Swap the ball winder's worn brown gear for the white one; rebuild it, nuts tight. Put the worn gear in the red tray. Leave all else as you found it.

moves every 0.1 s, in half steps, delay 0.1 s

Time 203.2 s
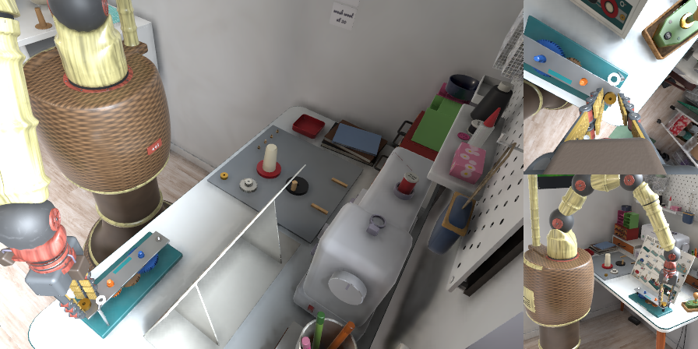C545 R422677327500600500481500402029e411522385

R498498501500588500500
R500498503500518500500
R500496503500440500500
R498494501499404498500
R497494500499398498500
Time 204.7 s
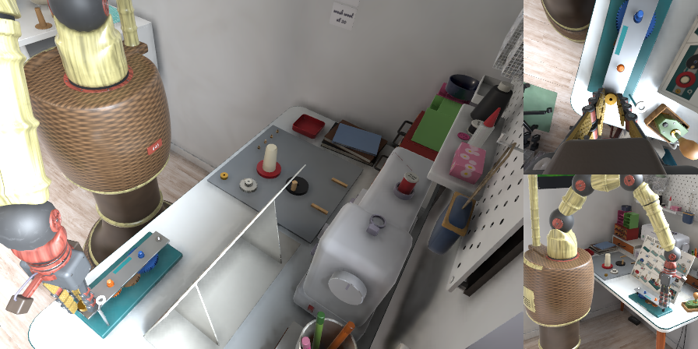C545 R423677327500600501600500492022e411522385

R497496500499538498500
R498496504500578500500
R500496503500596500500
R501496502500600500500
R500498503500600500500
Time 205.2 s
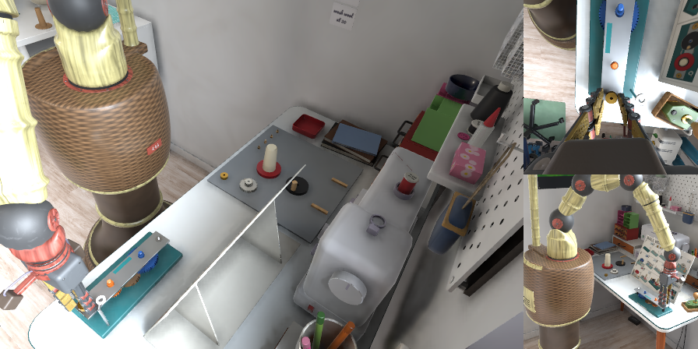C545 R422677327501600500581500441029e411522385

R500496503500600500500
R500496503500600500500
R500496503500600500500
R500496503500602500500
R500496503500602500487
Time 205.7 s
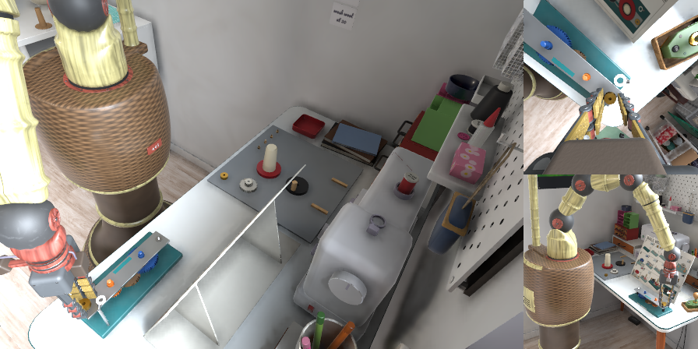C545 R422677327500600500500500400029e411522385

R498496501500600500500
R498496501500586500500
R500496503500516500500
R500496503500440500500
R498496501499406498500
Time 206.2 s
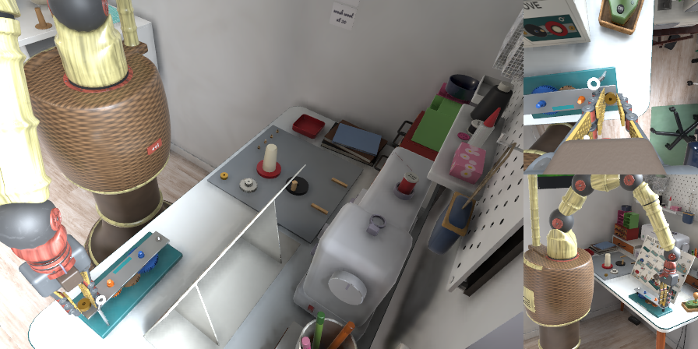C545 R422677327500600500450500413023e411522385

R498496501499400498500
R498496501498398501500
R498496501498398501500
R498496501498400501500
R498496501498400501500
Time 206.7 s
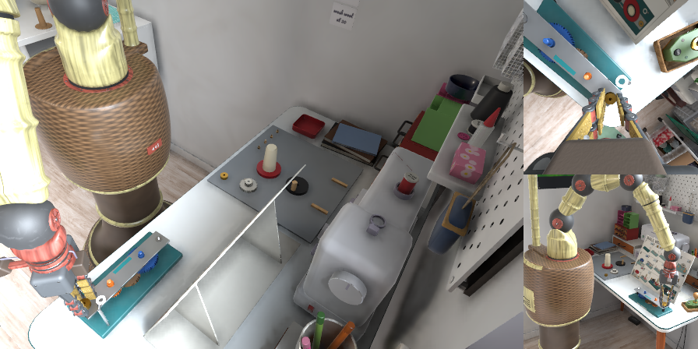C545 R422677327501600501541500409022e411522385

R497496503497400500500
R497496503499400498500
R497496503498398501500
R497496503498406501500
R497496503498442501500
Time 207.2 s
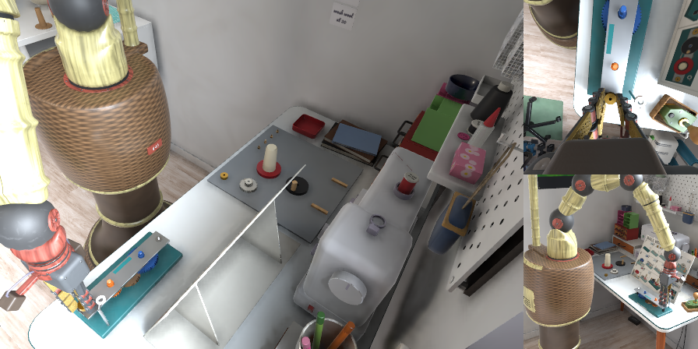C545 R423677327500600500598500479022e411522385

R497496503500480500500
R496496501500496500500
hold
hold
R500496503500500500500
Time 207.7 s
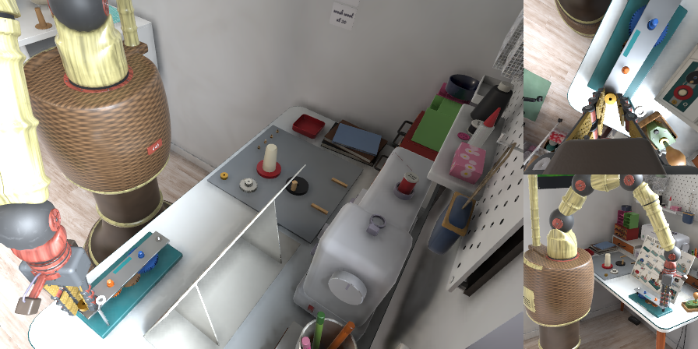C545 R423677327501600501600499497022e411522385

hold
hold
hold
R497496503500502500515
R496496501498510501508
R496496501498544501500
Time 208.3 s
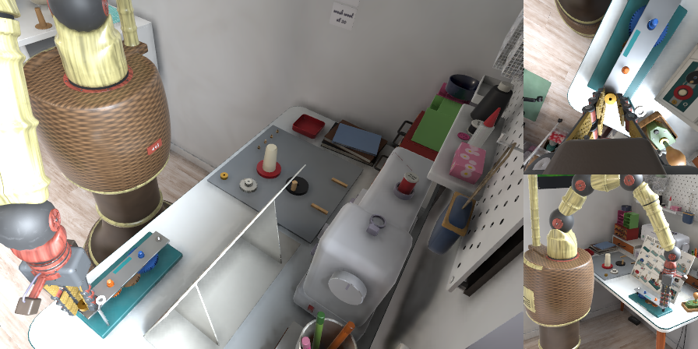C545 R423677327500600501600500494022e411522385

R496496501500580500500
R496496501500598500500
R498496504500602500500
R501496504500600500500
R500496503500600500500
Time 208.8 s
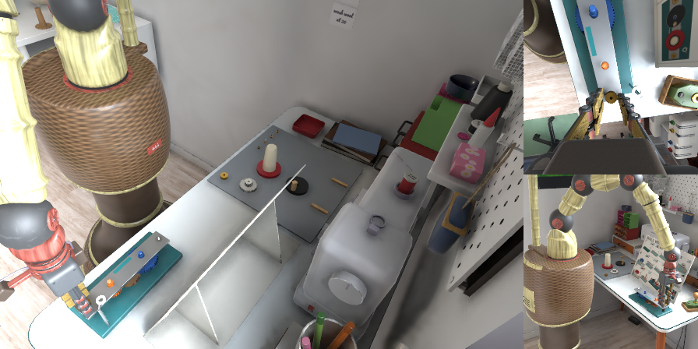C545 R422677327500600500561500421030e411522386

R500496503500600500500
R500498503500600500500
R500498503500600500500
R498496501502600499487
R498496501502602499500
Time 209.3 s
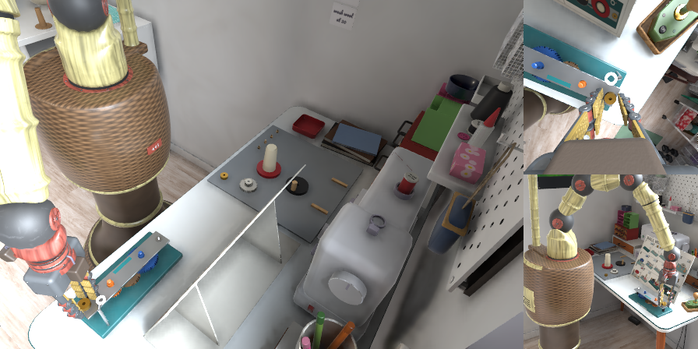C545 R422677327501600500472500404030e411522385

R498496501500588500500
R500496503500516500500
R498494501498440501500
R498494501498406501500
R498494501500398500500
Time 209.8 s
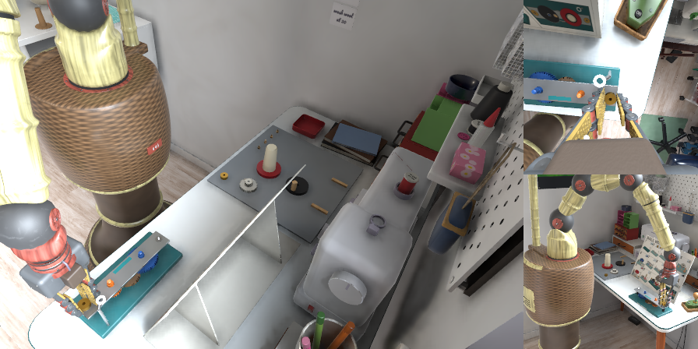C545 R422677327500600500475500403022e411522385

R498494501500398500500
R498494501499398498500
R497494503497398500500
R497494503498398501500
R497494503498398501500
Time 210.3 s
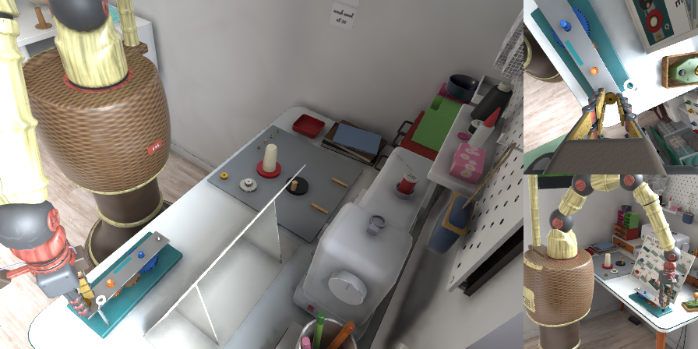C545 R423677327501600500564500424022e411522385

R497494503498400501500
R497494503498400501500
R496494501498406501515
R496494501500440500507
R496494501500486500500
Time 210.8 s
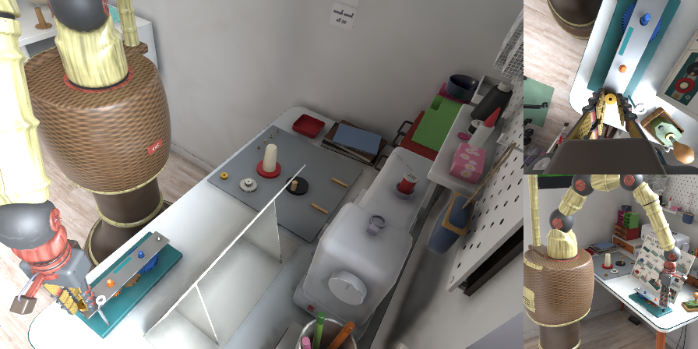C545 R423677327501600501600499494022e411522385

R496496501498538501500
R496496501498580501500
R498496504500598500500
R501496504500600500500
R501496502500600500500
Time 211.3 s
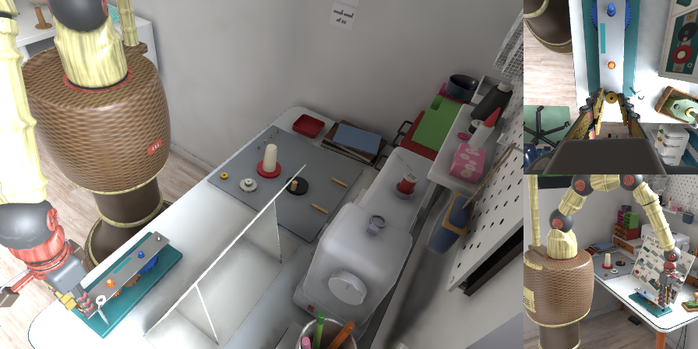C545 R422677327500600500575500434029e411522386

R501496502500600500500
R500496503500602500500
R498496504500602500500
R498496501500600500500
R498496501500600500487
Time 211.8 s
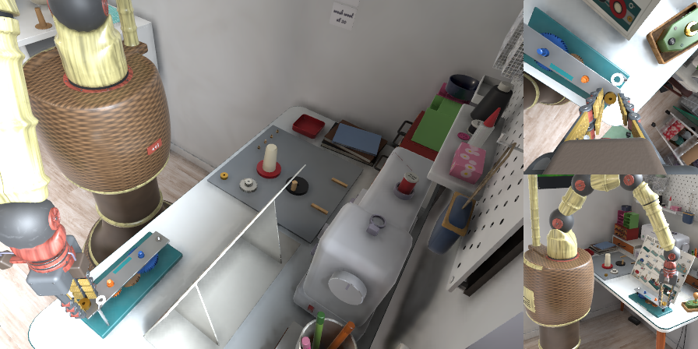C545 R422677327500600500490500401029e411522386

R500498503502600499500
R500498503502586499500
R500496503500516500500
R500494503498442501500
R500496503498406501500
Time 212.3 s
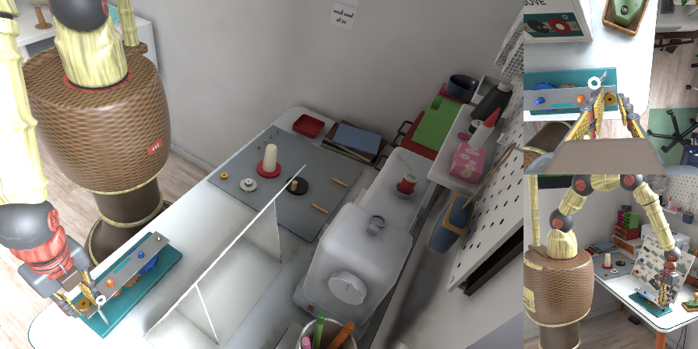C545 R422677327500600501457501410023e411522385

R497496500499398498500
R497496500499398498500
R497496500498400501500
R498496501498400501500
R498496501497400500500
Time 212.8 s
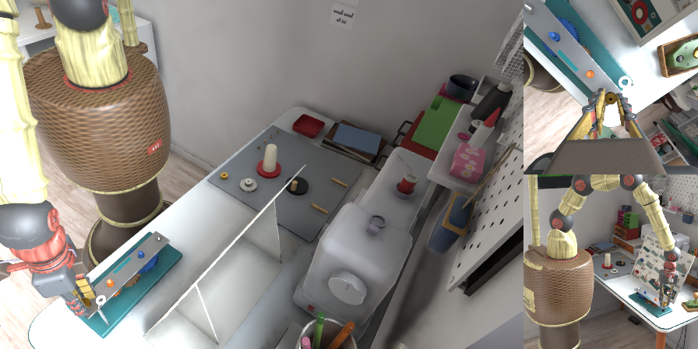C545 R422677327501600501549501413022e411522385

R498496501497398500500
R498496501497398500500
R498496501498400501500
R498496501498408501500
R497496503497442500500
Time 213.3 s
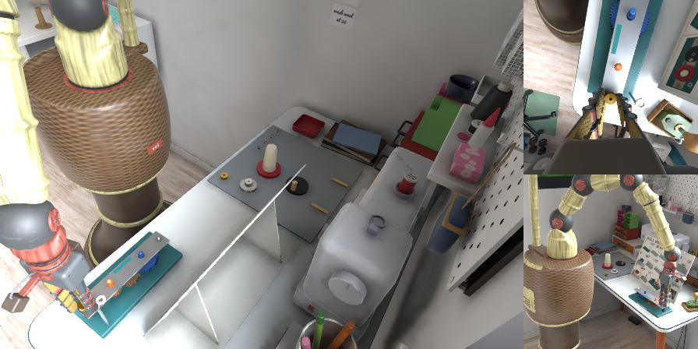C545 R422677327500600501599500487022e411522385

R497496503497478500500
hold
R497496503500500500500
hold
hold
R500496503500500500500
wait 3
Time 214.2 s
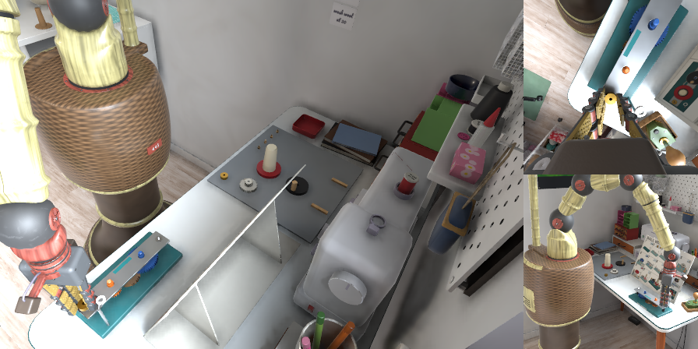C545 R422677327501600500600499497022e411522386

R497496503500502500515
R497496503500510500508
R497496503500544500500
R497496503500580500500
R497496503500598500500
R498496501500600500500
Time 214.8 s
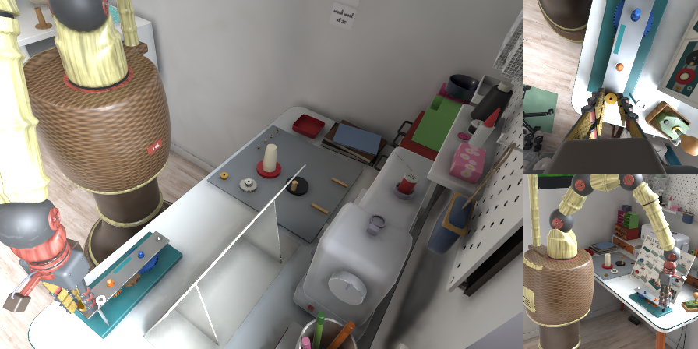C545 R422677327500600500590500457030e411522386

R501496502500600500500
R501496502502600499500
R500496503502600499500
R498496501500600500500
R500496503500600500500
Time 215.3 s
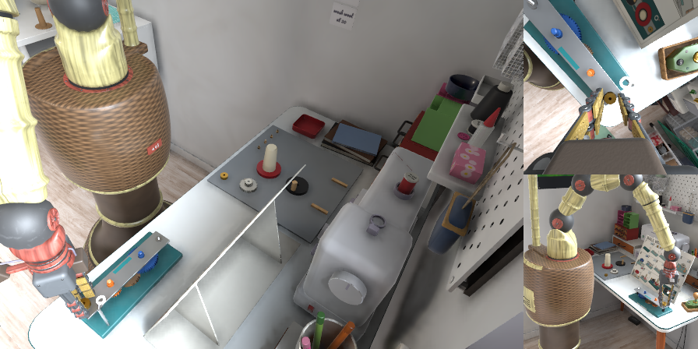C545 R422677327501600500518500402030e411522386

R500496503500600500487
R498496504500602500500
R500496503500588500500
R500496503500516500500
R498496501500440500500
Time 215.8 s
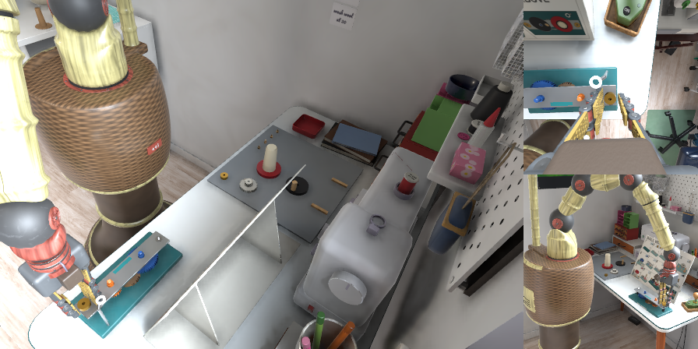C545 R422677327500600500440500420025e411522386

R498496501500406500500
R498496501500398500500
R498496501500398500500
R497496503500400500500
R497496503498400501500
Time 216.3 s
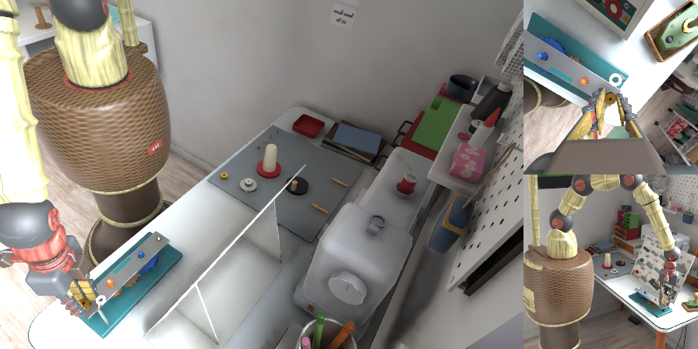C545 R422677327501600501522500403022e411522385

R497496503498398501500
R497496503498398501500
R497496503498400501500
R496496501498400501500
R496496501499406498514
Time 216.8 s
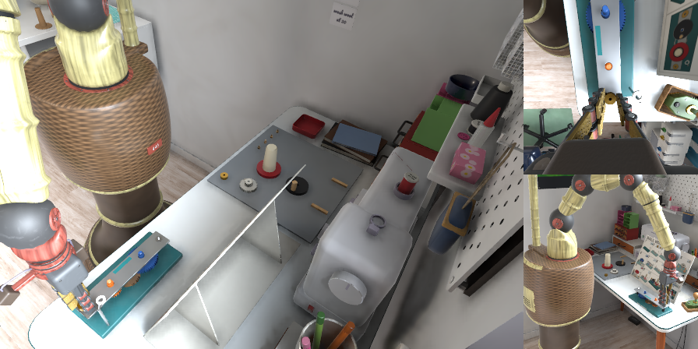C545 R423677327500600501592500461022e411522386

R496498501499442498508
R496498501498486501500
R496498501498538501500
R496498501500580500500
R500496503500598500500
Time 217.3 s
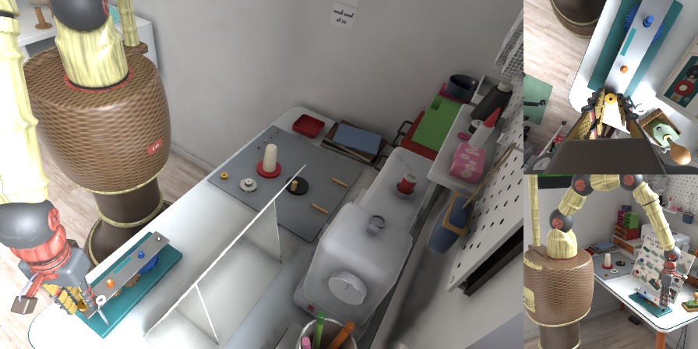C545 R422677327501600500597499475030e411522385

R500494503500600500500
R500496503500600500500
R500496503500602500500
R500496503501602502500
R500496503500600500500
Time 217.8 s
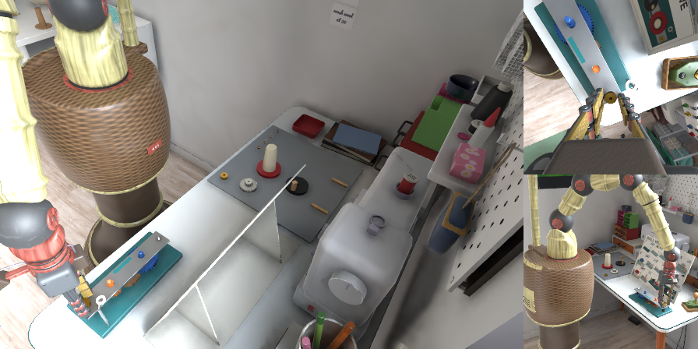C545 R422677327501600500536500407030e411522386

R500498503500600500500
R500496503500600500487
R498496501500600500500
R498496501502586499500
R500496503502516499500
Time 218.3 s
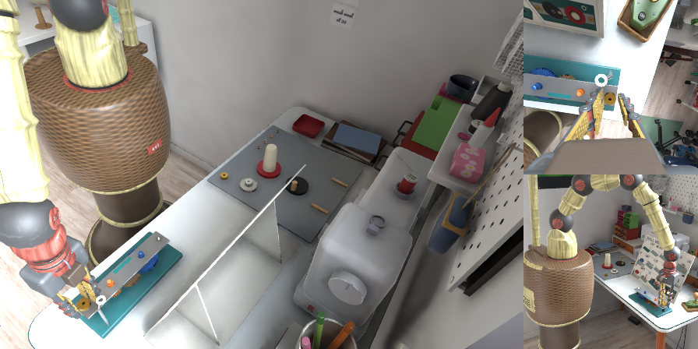C545 R422677327500600500447500415030e411522385

R500496503500442500500
R498496501498406501500
R498496501497398500500
R497496503497398500500
R497496503498398501500
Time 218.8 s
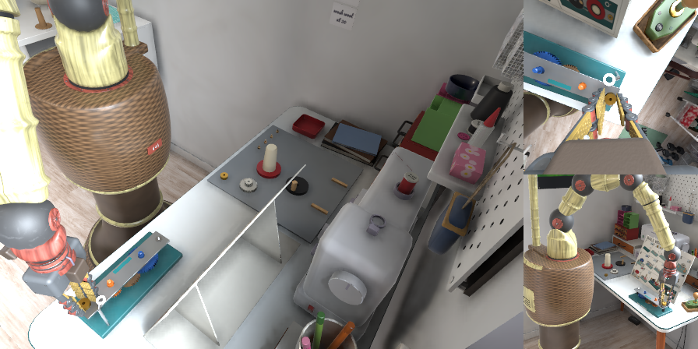C545 R423677327501600500504500400022e411522386

R497496503498398501500
R497496503498400501500
R496496501498400501500
R496496501498398501500
R496496501498398501500
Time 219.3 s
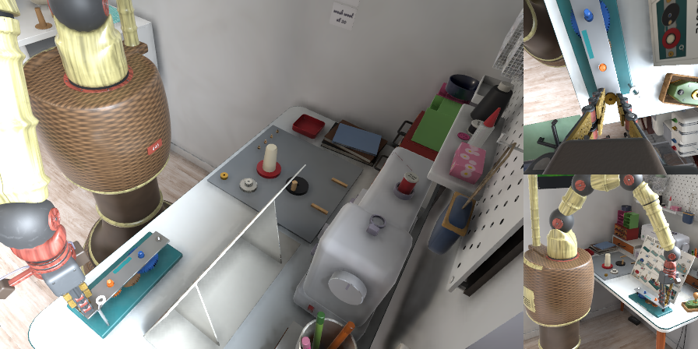C545 R423677327501600501583500444022e411522385

R496496501497406500500
R496496501497440500500
hold
hold
hold
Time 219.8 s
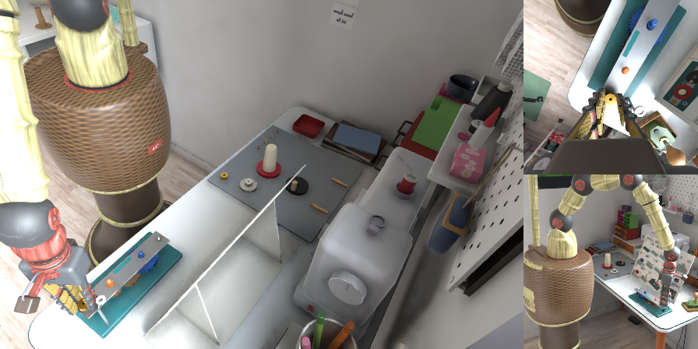C545 R423677327501600500600499496022e411522386

R500496503500500500500
hold
hold
hold
R500496503
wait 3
R498496501500500500515
R497496500500508500508
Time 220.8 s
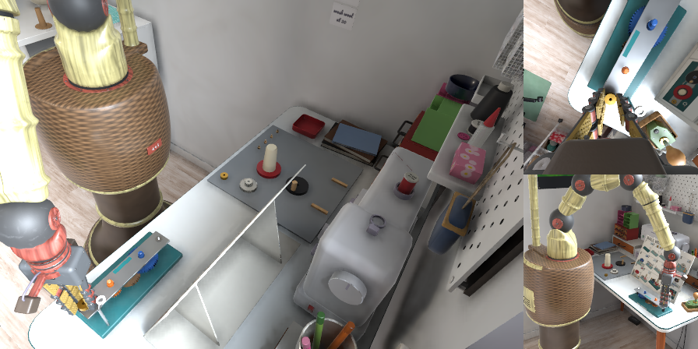C545 R423677327501600501600499496022e411522386

R497496500500542500500
R497496500500580500500
R497496500500598500500
R497496503500600500500
R498496504500600500500
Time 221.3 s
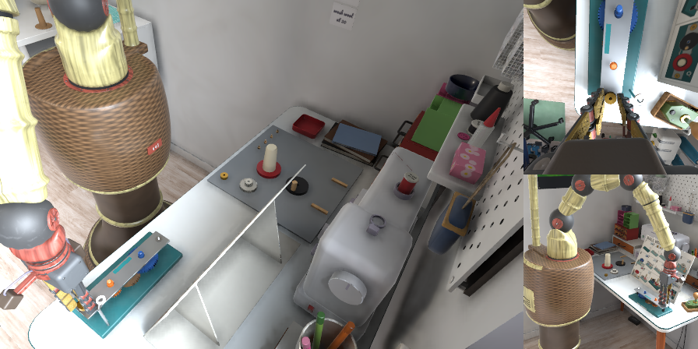C545 R422677327501600500581500441030e411522386

R500496503500600500500
R500496503500600500500
R500498503500600500500
R500496503500602500500
R500496503502602499487
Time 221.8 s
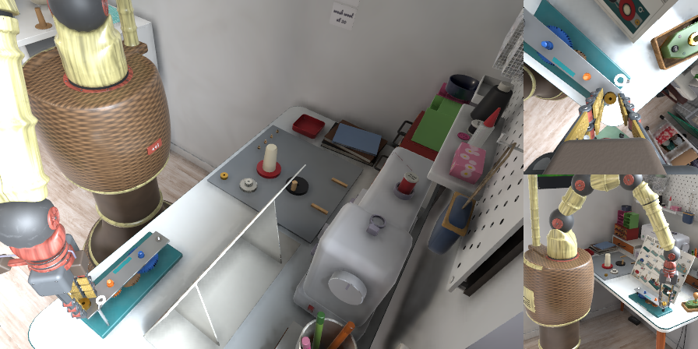C545 R422677327501600500500500400030e411521386

R498496501502600499500
R498498501500586500500
R500496503500516500500
R500496503500440500500
R498496501500406500500
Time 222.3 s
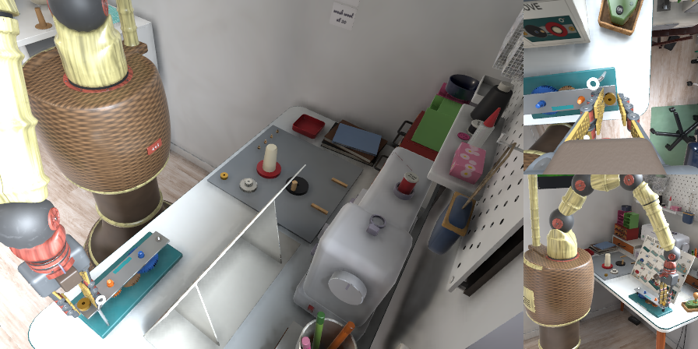C545 R422677327501600500450501413023e411522385

R498496501498400501500
R498496501498400501500
R498496501498400501500
R498496501499398498500
R497496503499398498500
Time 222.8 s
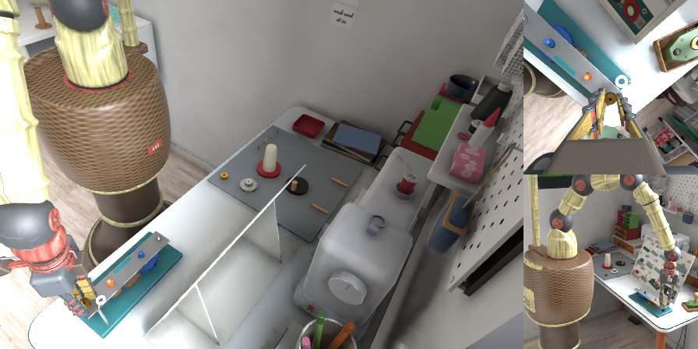C545 R423677327500600501540500409022e411522385

R497496503497400500500
R497496503498400501500
R497496503498400501500
R497496503497406500515
R497496503497442500508
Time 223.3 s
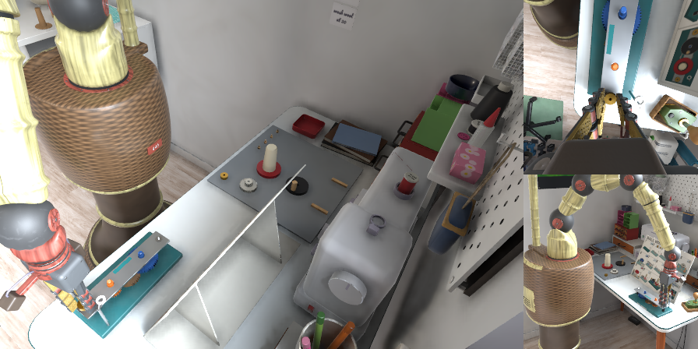C545 R423677327501600501598500479022e411522386

R496496501498488501500
R496496501500540500500
R496496501500580500500
R500496503500598500500
R503496503500600500500
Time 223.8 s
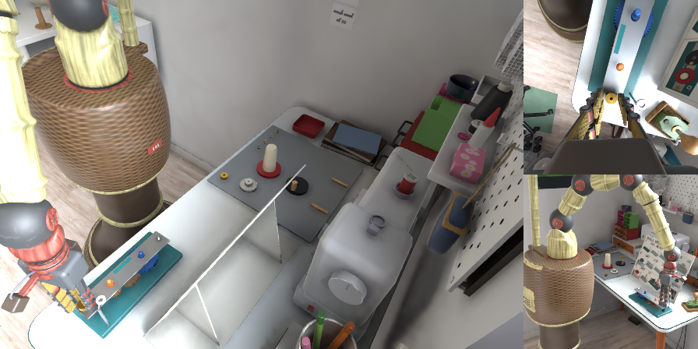C545 R422677327501600500590499457030e411522386

R500496503501600502500
R500496503501600502500
R500496503500600500500
R500496503500600500500
R498496501500602500500
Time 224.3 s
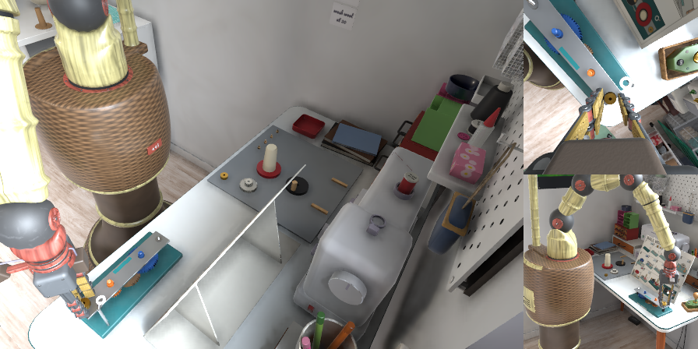C545 R422677327500600500518500402030e411522386

R498496501500602500487
R500496503500600500500
R500496503500586500500
R500496503500516500500
R500496503500442500500
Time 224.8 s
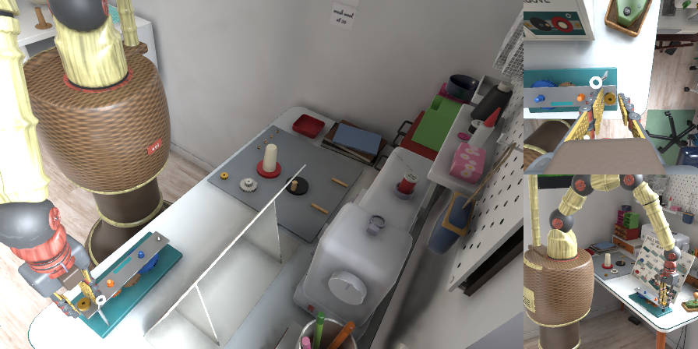C545 R422677327500600500440500420026e411522386

R498496501499406498500
R498496501499398498500
R498496501500398500500
R498496501498398501500
R497496503498400501500
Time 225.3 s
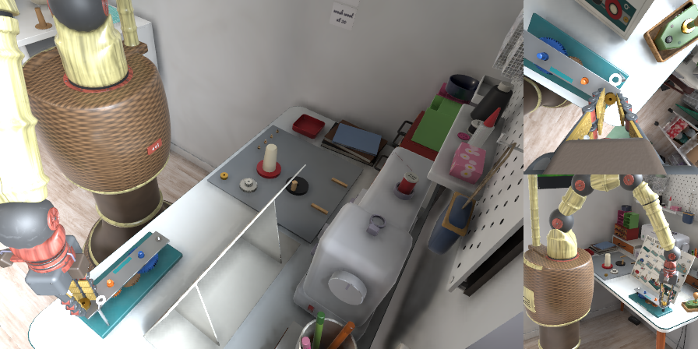C545 R423677327501600501523501403022e411522386

R497496503498400501500
R497496503497398500500
R497496503497398500500
R496496501498400501500
R496498501498406501500
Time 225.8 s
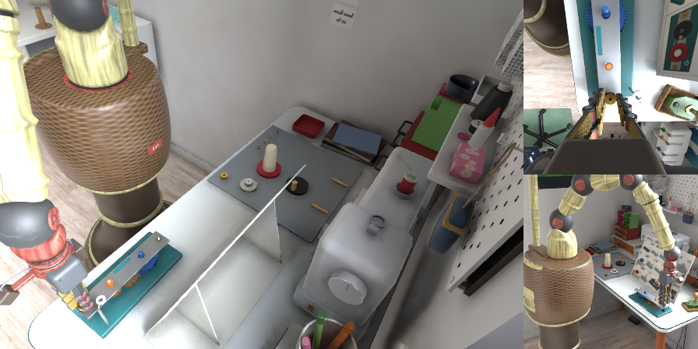C545 R423677327501600500592499462022e411522386

R496498501498442501500
R496498501498480501500
hold
hold
R500496503500500500500
hold
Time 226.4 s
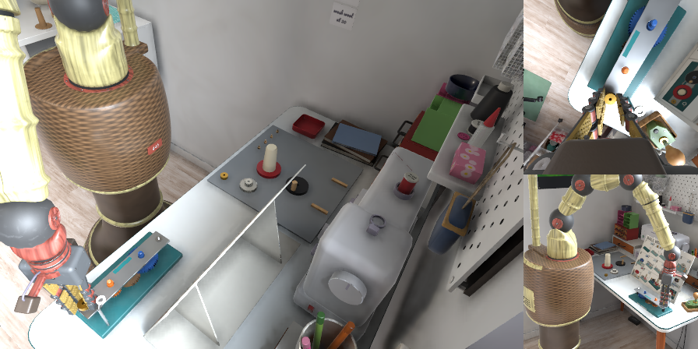C545 R423677327501600501600499496022e411522386

hold
hold
R496496501500502500514
R496498501500508500508
R496498501498542501500
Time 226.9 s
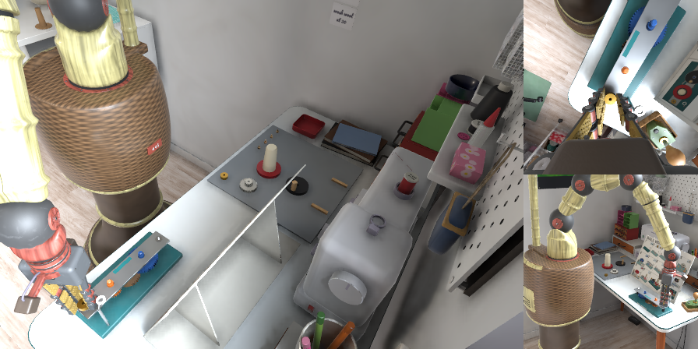C545 R423677327501600501600499494022e411522386

R496498501498580501500
R496496501500598500500
R498496501502602499500
R500496503500602500500
R500496503500600500500
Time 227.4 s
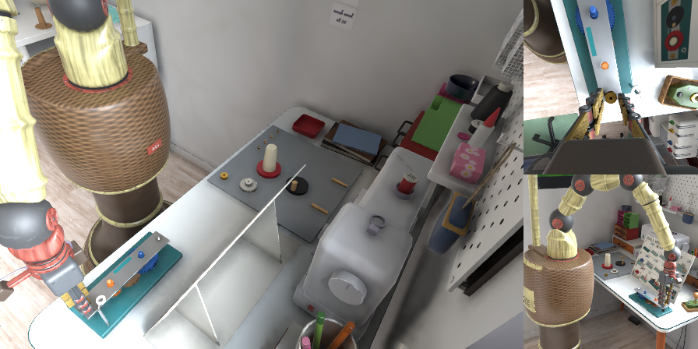C545 R422677327501600500561500421030e411522386

R500496503500600500500
R500496503500600500500
R500496503500600500500
R500496503500600500487
R500496503502600499500
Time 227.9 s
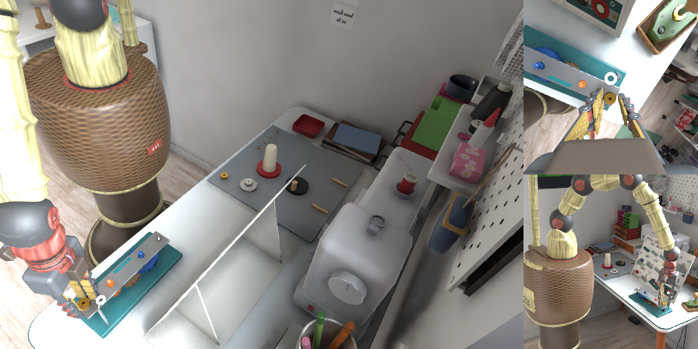C545 R422677327500600500471500404030e411521386

R500498503502586499500
R498496501500516500500
R498496501498442501500
R500496503498406501500
R497496500500398500500
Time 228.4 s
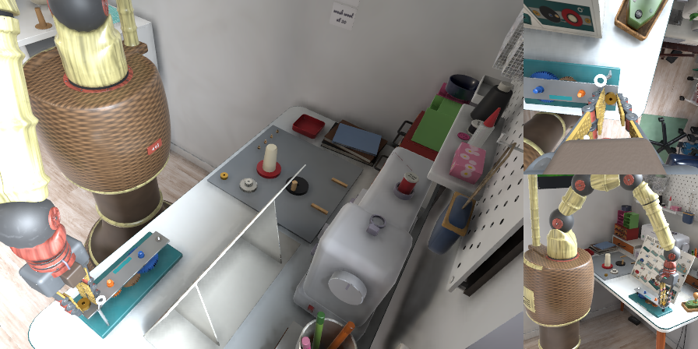C545 R422677327500600500475500403023e411522386

R497496500500398500500
R498496501497400500500
R498496501497400500500
R498496501498400501500
R498496501500400500500
